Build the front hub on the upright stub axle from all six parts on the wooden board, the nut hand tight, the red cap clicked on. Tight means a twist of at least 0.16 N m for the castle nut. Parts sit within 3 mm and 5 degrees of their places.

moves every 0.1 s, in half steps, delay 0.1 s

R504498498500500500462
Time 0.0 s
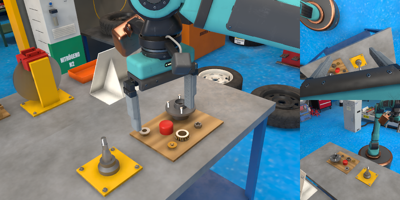C531 R502579363500600500415500447110

R504504509
R508516525
R512532551501502502500
R518550577
R523564599501504502500
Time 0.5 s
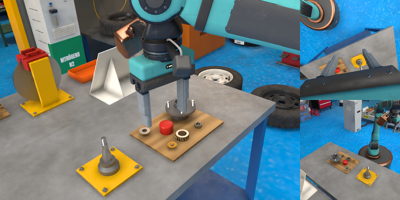C531 R503583367500600500415500447072

R523574616500506500500
R525582626500506500500
R525586630500506500500
R525590630503506501500
R527592631503506501500
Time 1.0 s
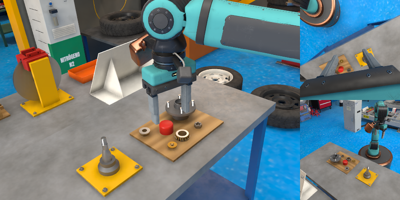C531 R507599391500600499413499450072

R527594631503508501500
R527594631502508499500
R526594628502508499500
R526592623502506499500
R526592623503506501500
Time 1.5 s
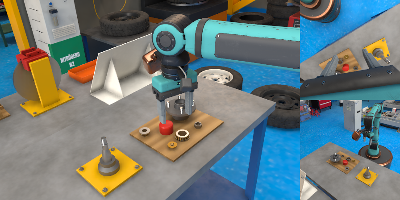C531 R511618416500600499411500455072

R526594623503508501500
R528596622
R527596621502506499500
R525600619502506499500
R521602617502506499500
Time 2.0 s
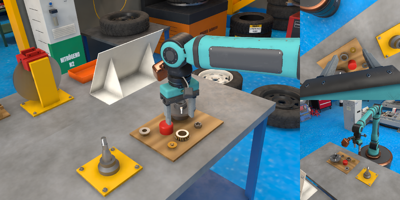C531 R516635438500600499409499458072

R518604609501506502500
R517604595
R514592572502504499500
R510574546
R505550524502502499500
